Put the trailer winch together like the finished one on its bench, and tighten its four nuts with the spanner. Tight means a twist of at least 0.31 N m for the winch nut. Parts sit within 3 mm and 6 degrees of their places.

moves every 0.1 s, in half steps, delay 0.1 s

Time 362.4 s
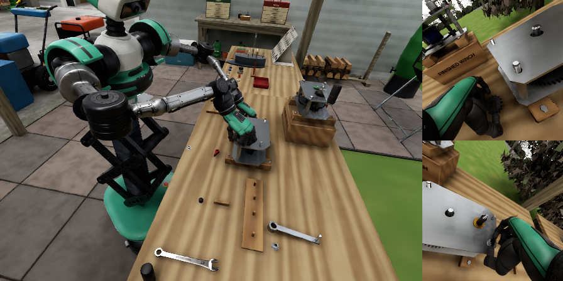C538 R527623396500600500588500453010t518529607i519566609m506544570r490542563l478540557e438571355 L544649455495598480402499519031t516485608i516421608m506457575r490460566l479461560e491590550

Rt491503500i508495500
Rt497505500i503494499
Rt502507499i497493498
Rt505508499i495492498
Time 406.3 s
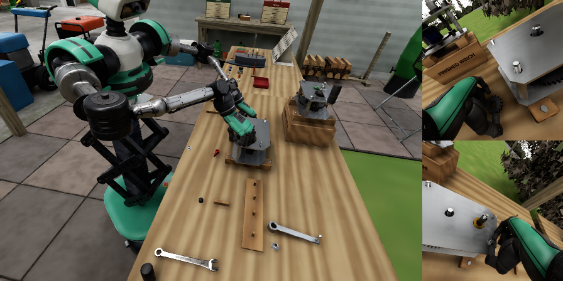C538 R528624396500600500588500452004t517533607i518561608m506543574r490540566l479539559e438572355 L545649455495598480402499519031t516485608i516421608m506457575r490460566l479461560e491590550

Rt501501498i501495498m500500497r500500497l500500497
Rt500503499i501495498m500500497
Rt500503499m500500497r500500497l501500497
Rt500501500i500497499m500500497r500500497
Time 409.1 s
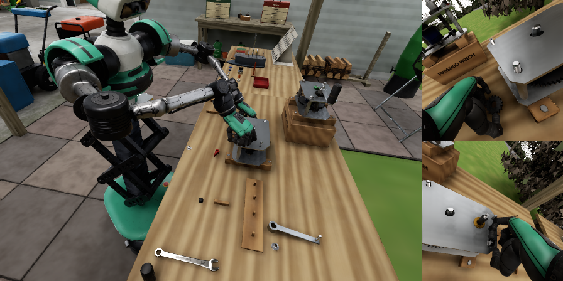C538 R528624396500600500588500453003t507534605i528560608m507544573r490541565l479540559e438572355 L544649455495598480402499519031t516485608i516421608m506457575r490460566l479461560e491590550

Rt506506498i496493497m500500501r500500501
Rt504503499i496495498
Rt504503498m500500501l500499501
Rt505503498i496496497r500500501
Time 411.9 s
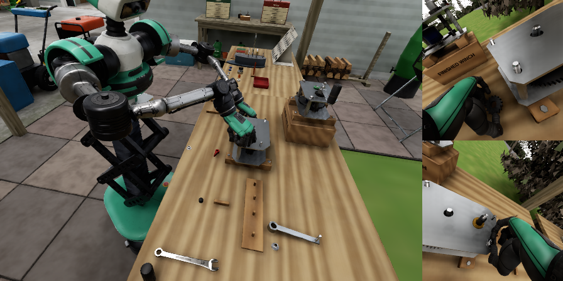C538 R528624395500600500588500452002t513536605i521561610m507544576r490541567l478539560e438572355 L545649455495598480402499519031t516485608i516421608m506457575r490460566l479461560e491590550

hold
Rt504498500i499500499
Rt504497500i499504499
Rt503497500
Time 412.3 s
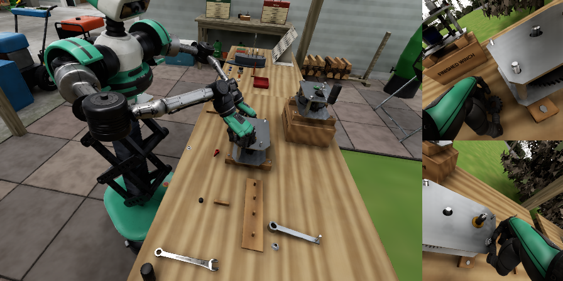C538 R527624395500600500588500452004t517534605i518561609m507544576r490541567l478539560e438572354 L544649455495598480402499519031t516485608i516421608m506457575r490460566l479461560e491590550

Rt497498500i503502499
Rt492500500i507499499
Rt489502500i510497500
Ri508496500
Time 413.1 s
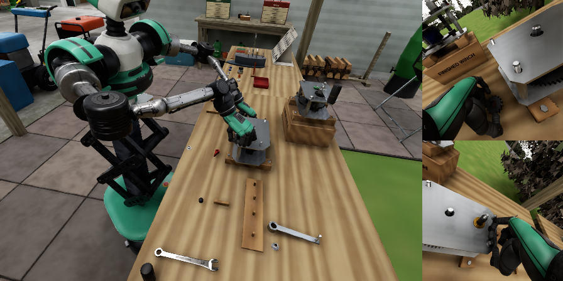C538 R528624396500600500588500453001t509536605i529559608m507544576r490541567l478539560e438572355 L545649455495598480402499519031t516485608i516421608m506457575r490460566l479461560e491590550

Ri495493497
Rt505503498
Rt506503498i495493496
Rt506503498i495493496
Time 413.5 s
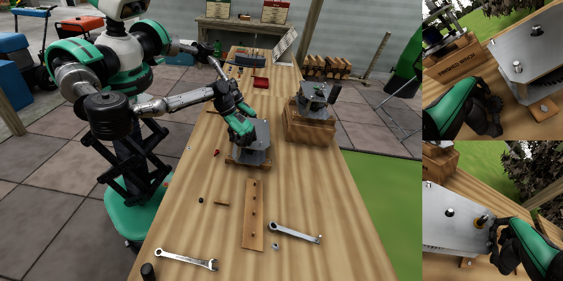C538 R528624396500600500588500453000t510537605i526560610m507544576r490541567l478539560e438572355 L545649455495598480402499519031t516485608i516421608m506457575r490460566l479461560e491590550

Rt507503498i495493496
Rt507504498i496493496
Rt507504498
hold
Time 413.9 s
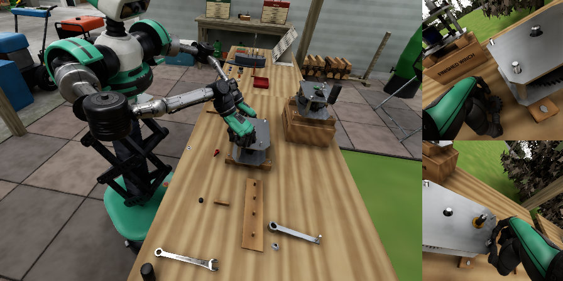C538 R528624395500600500588500452001t514536605i520560610m507544576r490541567l478539560e438572354 L544649455495598480402499519031t516485608i516421608m506457575r490460566l479461560e492590550

Rt504498500i499499499
Rt504497500i499502499
Rt504496499i500504498
Rt500498500i502503499
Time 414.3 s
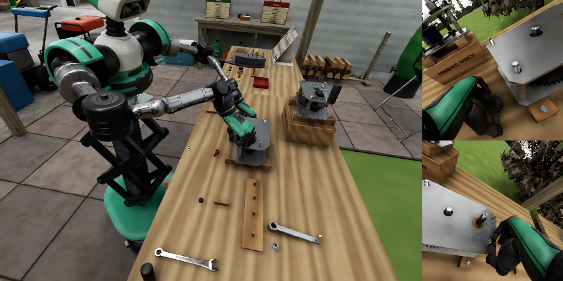C538 R527624396500600500588500453005t518533605i518562609m507544576r490541567l478539560e438572355 L544649455495598480402499519031t516485608i516421608m506457575r490460566l479461560e491590550

Rt494499500i506501500
Rt490501500i509498500
Rt489502500i509496500
Rt494503500i504495500
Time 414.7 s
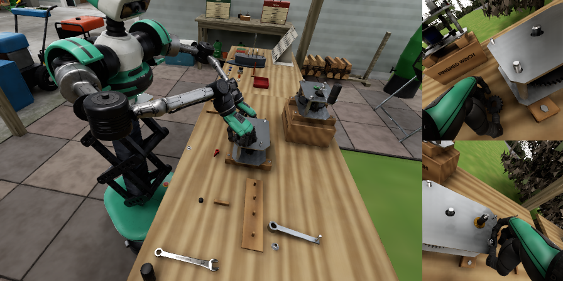C538 R528624396500600500588500453007t513532605i524563608m507544576r490541567l478539560e438572355 L544649456495598480402499519031t516485608i516421608m506457575r490460566l479461560e491590550

R500500500t500505500i499494499
Rt505508499i496492498
Rt505508498i495492497
Rt504504499
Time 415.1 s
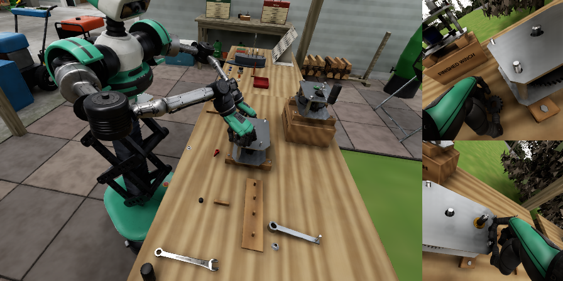C538 R528624396500600500588500453000t509537605i528559608m507544576r490541567l478539560e438572355 L545649456495598480402499519031t516485608i516421608m506457575r490460566l479461560e491590550

Rt505503498
Rt506503498i496493496
Ri495493496
Rt506503498i494493496
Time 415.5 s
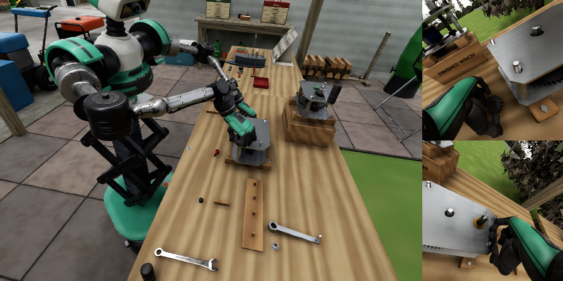C538 R528624396500600500588500453000t511537606i526559610m507544576r490541567l478539560e438572355 L545649455495598480402499519031t516485608i516421608m506457575r490460566l479461560e491590550

Rt507504497
Rt508504497i497493495
Ri499493496
hold
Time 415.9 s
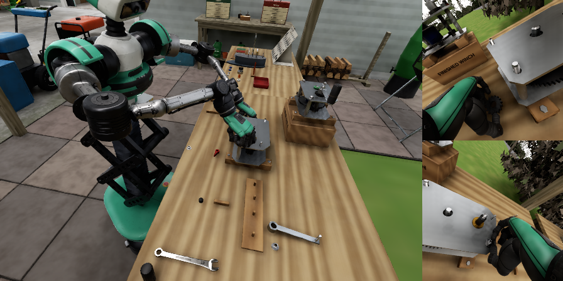C538 R528624395500600500588500452002t514535605i520560609m507544576r490541567l478539560e438572354 L544649455495598480402499519031t516485608i516421608m506457575r490460566l479461560e492590550

Rt505498500i499501499
Rt505496500i499504499
Rt502497500
Rt496498500i503502500
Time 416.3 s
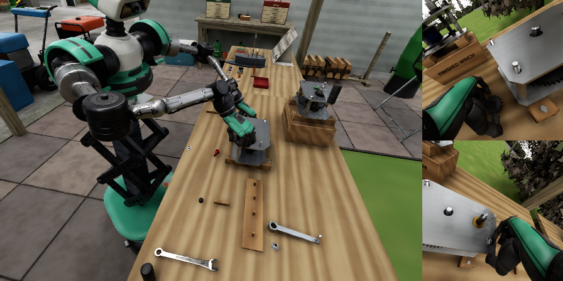C538 R527624396500600500588500453005t519533605i518562608m507544576r490541567l478539560e438572354 L544649455495598480402499519031t516485608i516421608m506457575r490460566l479461560e491590550

Rt491501500i508499500
Rt489502500i510496500
Rt492503500i507495499
Rt498504499i502495499
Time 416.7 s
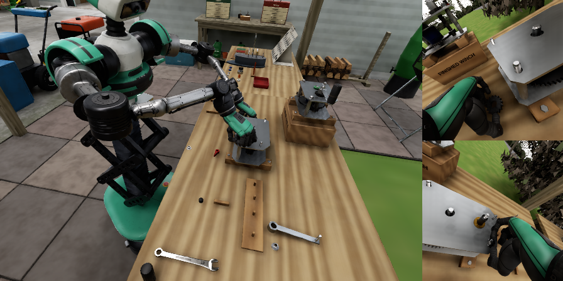C538 R528624396500600500588500453006t511532605i526562608m507544576r490541567l478539560e438572355 L545649455495598480402499519031t516485608i516421608m506457575r490460566l479461560e491590550

Rt503506499i497493498
Rt505508498i495492497
Rt505505499
hold
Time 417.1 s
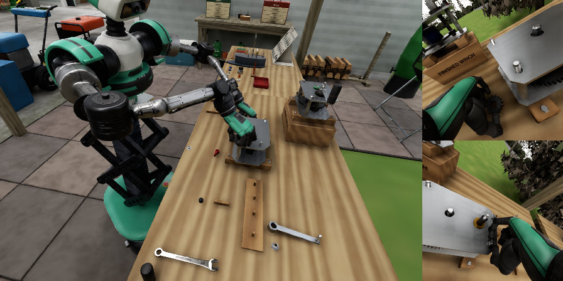C538 R528624396500600500588500453000t509537605i528559608m507544576r490541567l478539560e438572355 L545649455495598480402499519031t516485608i516421608m506457575r490460566l479461560e491590550

Rt505503498i495493496
Rt506503498i494494496
Rt507503498
Rt507503498i495493496
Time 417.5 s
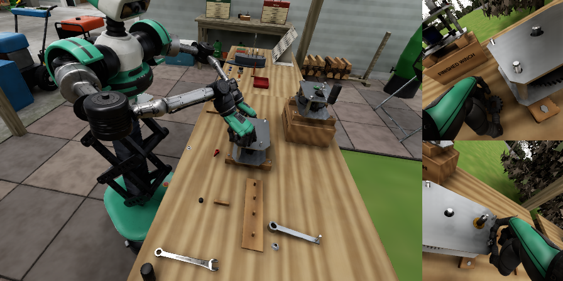C538 R528624395500600500588500452001t512536605i523560609m507544576r490541567l478539560e438572355 L545649455495598480402499519031t516485608i516421608m506457575r490460566l479461560e491590550

Rt507504497
Rt507504497i498493496
hold
Rt504498500i499500499
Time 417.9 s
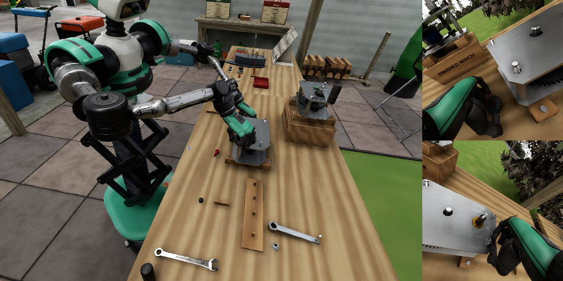C538 R527624395500600500588500452002t515535605i519560609m507544576r490541567l478539560e438572354 L544649455495598480402499519031t516485608i516421608m506457575r490460566l479461560e491590550

Rt504497500i499503499
Rt503497500i499503499
Rt499498500i502502499
Rt493500500i506500500
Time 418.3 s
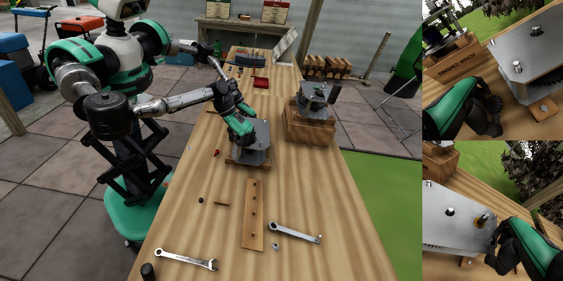C538 R528624396500600500588500453007t518532605i518563608m507544576r490541567l478539560e438572355 L544649456495598480402499519031t516485608i516421608m506457575r490460566l479461560e491590550

Rt490501500i510498500
Rt490502500i509496500
Rt495503500i504495500
Rt501506499i499494499
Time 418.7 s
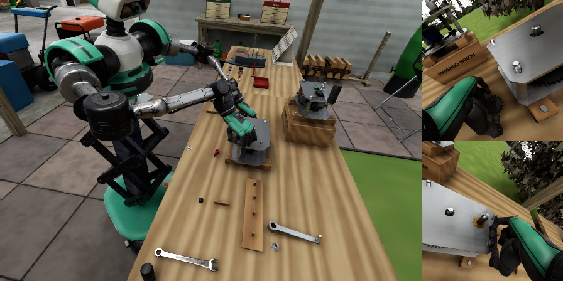C538 R528624396500600500588500453003t507534605i529560608m507544576r490541567l478539560e438572355 L544649455495598480402499519031t516485608i516421608m506457575r490460566l479461560e491590550

Rt505508499i495492498
Rt506506499i495492497
Ri495493497
Rt505503498
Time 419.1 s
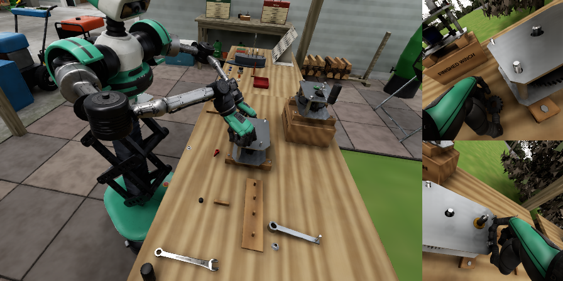C538 R528624396500600500588500453000t510537606i527559610m507544576r490541567l478539560e438572355 L545649455495598480402499519031t516485608i516421608m506457575r490460566l479461560e491590550

Rt505503498i495493496
Rt506503497
Rt506503497i495493495
Rt507504497
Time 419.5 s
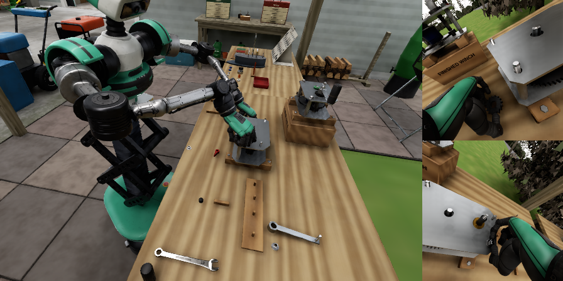C538 R528624396500600500588500452001t512536605i524560610m507544576r490541567l478539560e438572355 L545649455495598480402499519031t516485608i516421608m506457575r490460566l479461560e491590550

Ri497493496
Rt506504498
Rt504498500i499499498
Rt503497500i499502499
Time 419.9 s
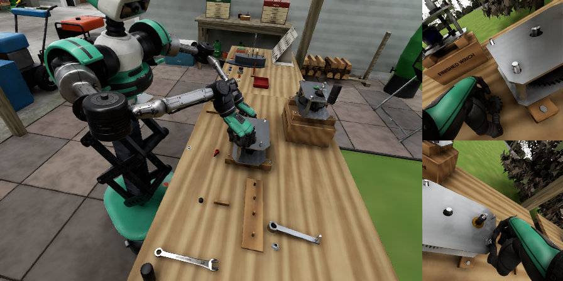C538 R528624395500600500588500452003t516535605i519561609m507544576r490541567l478539560e438572354 L544649455495598480402499519031t516485608i516421608m506457575r490460566l479461560e491590550

Rt503497500i500504499
Rt500498500i502503499
Rt495499500i505501500
Rt491501500i508498500
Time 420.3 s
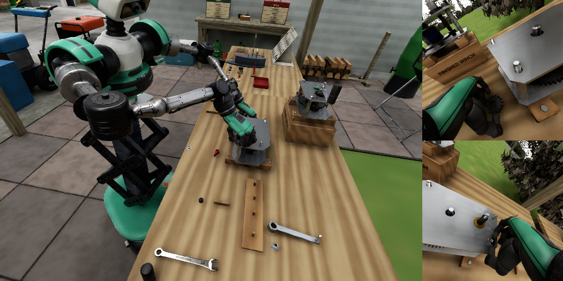C538 R528624396500600500588500453007t517532605i520564608m507544576r490541567l478539560e438572355 L544649456495598480402499519031t516485608i516421608m506457575r490460566l479461560e491590550

Rt490502500i508496500
Rt494503500i505495500
Rt500505499i500494499
Rt504507499i496493498
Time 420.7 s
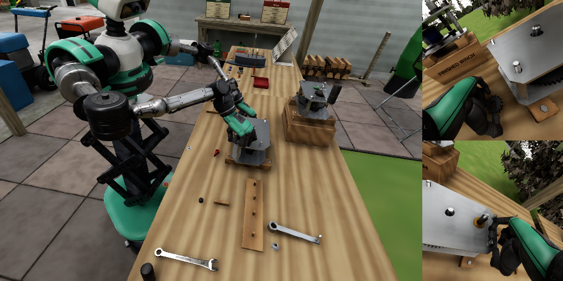C538 R528624396500600500588500453003t507534605i529560608m507544576r490541567l478539560e438572355 L544649455495598480402499519031t516485608i516421608m506457575r490460566l479461560e491590550

Rt505507498i495492497
Rt504504499
hold
Rt505503498i496493496
hold
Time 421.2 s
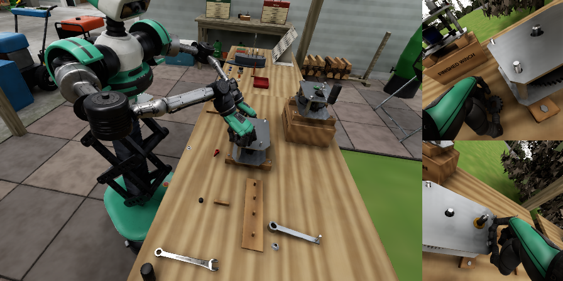C538 R528624396500600500588500453000t510537605i528559609m507544576r490541567l478539560e438572355 L545649455495598480402499519031t516485608i516421608m506457575r490460566l479461560e491590550

hold
Ri496493496
hold
Rt504504498i496493496
hold
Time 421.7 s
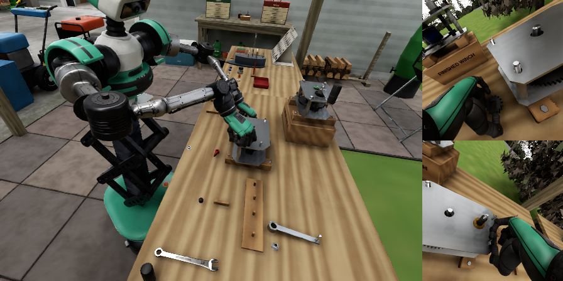C538 R528624396500600500588500453001t511537605i525560610m507544576r490541567l478539560e438572355 L545649455495598480402499519031t516485608i516421608m506457575r490460566l479461560e491590550

Rt500498500i500499498
Rt499497500i502501498
Rt498497500
R498500502t498498500i502501499
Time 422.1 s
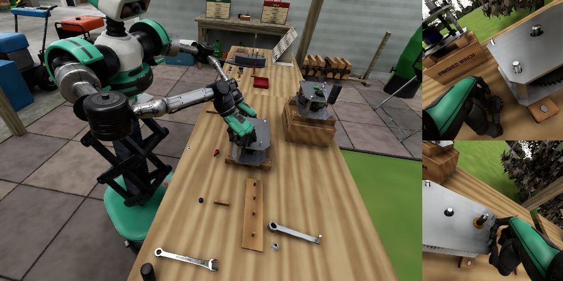C538 R528624396500600500588500453002t511535605i526561609m507544576r490541567l478539560e438572355 L545649455495598480402499519031t516485608i516421608m506457575r490460566l479461560e491590550

Rt497499500i502499500
Rt497500500i502499500
Rt498501500i502498500
Rt500503500i499497499
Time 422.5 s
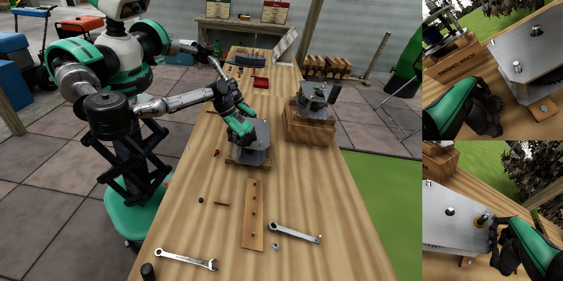C538 R527624396500600500588500453004t507533605i529561608m507544576r490541567l478539560e438572355 L544649455495598480402499519031t516485608i516421608m506457575r490460566l479461560e491590550

Rt503505499i496494498
Rt505507499i495492498
Rt505505499
Ri496493497
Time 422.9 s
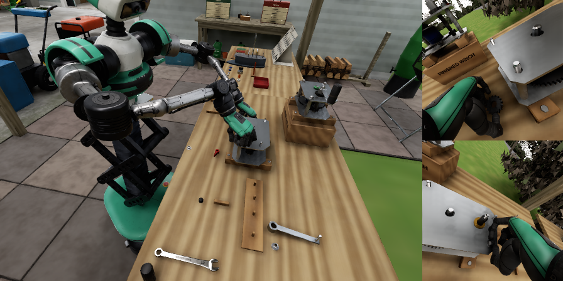C538 R528624396500600500588500453000t509537605i527559609m507544576r490541567l478539560e438572355 L545649456495598480402499519031t516485608i516421608m506457575r490460566l479461560e491590550

hold
Rt504504498
hold
hold
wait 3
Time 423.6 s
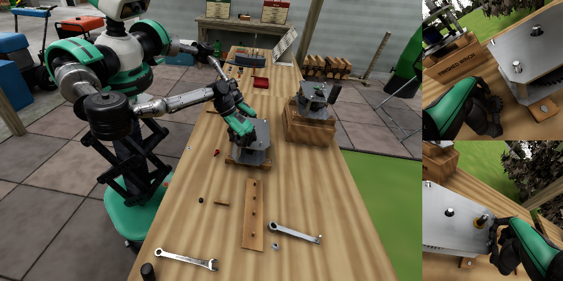C538 R528624396500600500588500453000t510537605i527559609m507544576r490541567l478539560e438572355 L545649455495598480402499519031t516485608i516421608m506457575r490460566l479461560e491590550

Rt502504498
Rt500501499i499496497
Rt497498499i501500498
Rt497497500i502501499
Rt500496500i499502499
Rt505496500i495503499
Rt509497500i492503500
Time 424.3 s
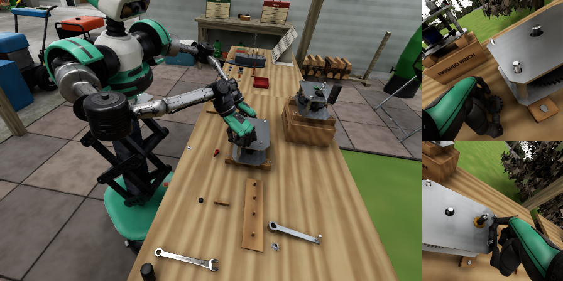C538 R527624396500600500588500453005t510533605i526562608m507544576r490541567l478539560e438572355 L544649455495598480402499519031t516485608i516421608m506457575r490460566l479461560e491590550

Rt508498500i492502500
Rt499500500i501500500
Rt501498502i498501500m500499499r500499500
hold
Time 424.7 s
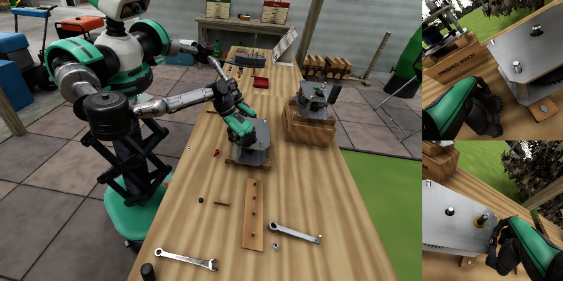C538 R527624396500600500588500453007t515531605i521564608m507544575r490541567l478539560e438572355 L544649455495598480402499519031t516485608i516421608m506457575r490460566l479461560e491590550

Rt503496501i497502500
Rt501496500i498503500 L500500500
R500498500 L500502500
R500496500 L500504500
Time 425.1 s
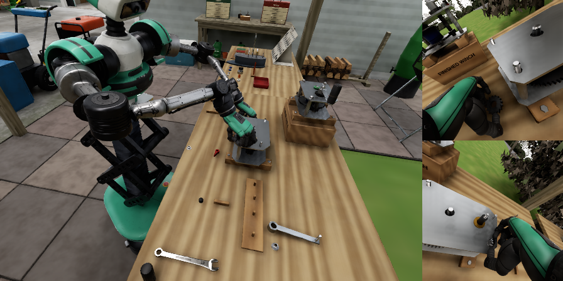C538 R527624396500600500588500453012t517527606i518566608m507544575r490540567l478539560e438572355 L545649455495598480402499519031t516485608i516421608m506457575r490460566l479461560e491590550

R500492500 L498506502
R498488500 L498506502
R498482500 L500506502
R498474500 L500506500
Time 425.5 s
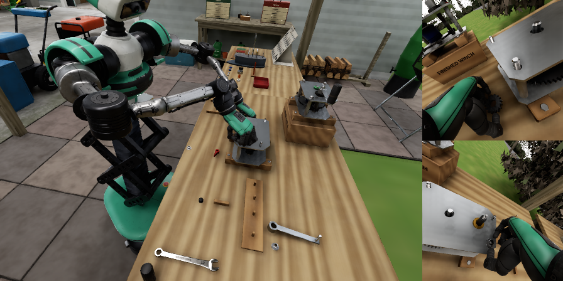C538 R527622396500600500588500452014t517527606i517567608m507544575r490540567l478539560e438571354 L544651456495598480402499519031t516485608i516421608m506457575r490460566l479461560e491590550

R500466502 L500506500
R500462502 L500506500
R500462500 L500504502
R500466500
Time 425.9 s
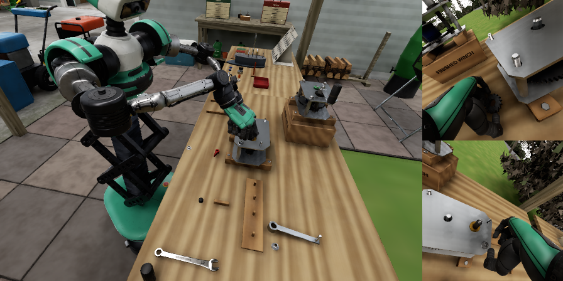C538 R527615396500600500588500453014t517527606i517567608m507544575r490540567l478539560e438568354 L545652456495598480402499519031t516485608i516421608m506457575r490460566l479461560e491591550

R500468500
R500474500
R500482500 Lt500500499
R500490500
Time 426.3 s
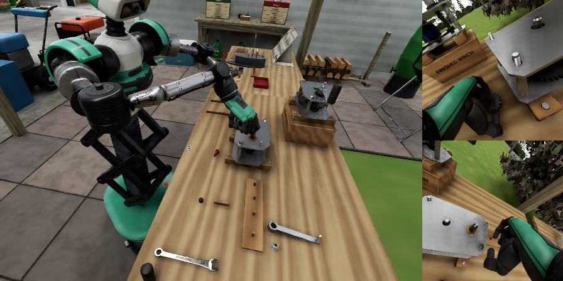C538 R527610396500600500588500453014t517527606i517567608m507544575r490540567l478539560e438566355 L544652456495598480402499519031t516485608i516421608m506457575r490460566l479461560e491591550

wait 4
L500500500
L500502500
hold
L498502500
Lt500501501
hold
hold
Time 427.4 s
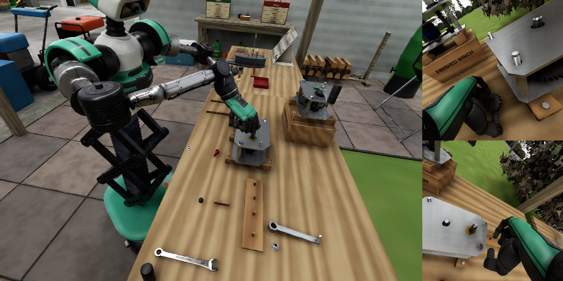C538 R527609396500600500588500453014t517527606i517567608m507544575r490540567l478539560e438566355 L544652456495598480402499519030t516484607i516421608m506457575r490460566l479461560e491591550

Lt500496500i500505500
Lt500496499
Li500505499
Lt501496500i501505500
Li501505500
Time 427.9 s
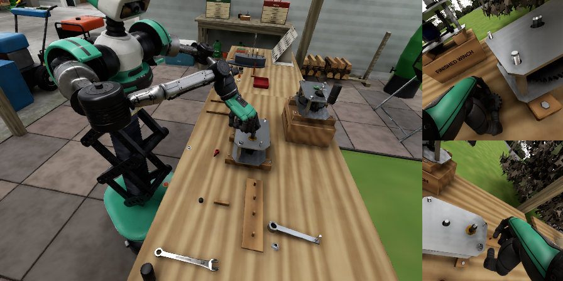C538 R527609396500600500588500453014t517527606i517567608m507544575r490540567l478539560e438566355 L544652456495598480402499519024t516480606i516427608m506457575r490460566l479461560e491591550

Lt500501500i500501500l500500499
Lt500498499i500502498m500500498r500500498l500500498
L500502498t500495499i501505498m500500497r500500497l500500497
Lt500493499i501506498m500500497r500500497l501500497
Li501507498m500500497r500500497
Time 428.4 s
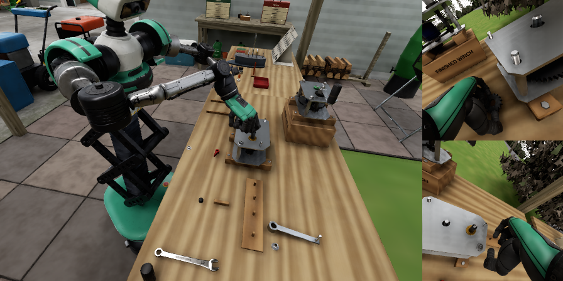C538 R527609396500600500588500453014t517527606i517567608m507544575r490540567l478539560e438566355 L544653456495598480402499519022t516479606i517429607m506457572r490460564l479461558e491591549

Lt501493498i501507498m500500497r500500497l501499498
Lt501493499m500500497r500500497l500500498
Lm500500497r500500497l500500498
Lm500500497r500500497l500500498
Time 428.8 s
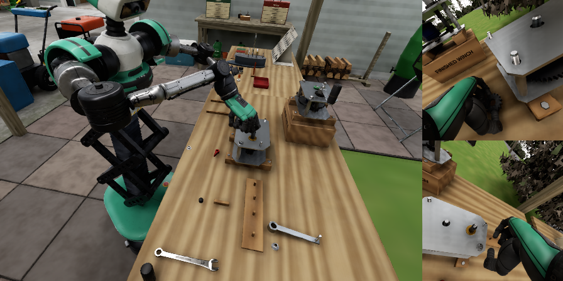C538 R527609396500600500588500453014t517527606i517567608m507544575r490540567l478539560e438566355 L544652456495598480402499519021t517479606i517429607m506456569r490460561l479460555e491591549

Lt500493498m500500497l500499498
Lm500500497r500499498l500499498
hold
Lm500499498r500499498l500499499
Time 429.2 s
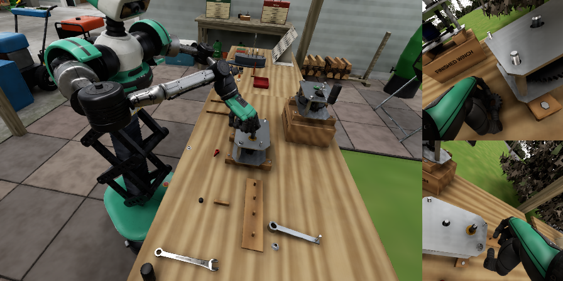C538 R527609396500600500588500453014t517527606i517567608m507544575r490540567l478539560e438566355 L544652456495598480402499519021t517479606i517429607m506456565r490459558l479460552e491591549

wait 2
L500498500m500499499r499498499l500499499
L500494500
L500490500t500495498
L500486500t500497499i500504499
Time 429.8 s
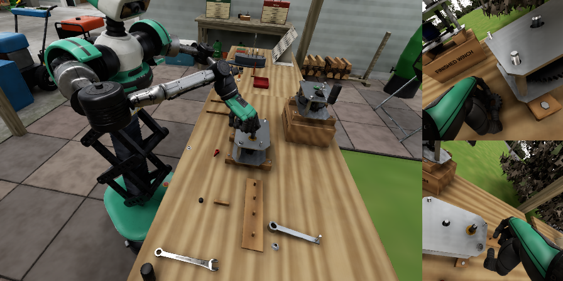C538 R527609396500600500588500453014t517527606i517567608m507544575r490540567l478539560e438566355 L544652456495598480402499519022t517479606i517429607m506455562r490457556l478458551e491591550

L500482500m500501502r500500501l501501501
L500480500r500501502l501501502
L500480500m500501502
L500482500i501505499m500500501
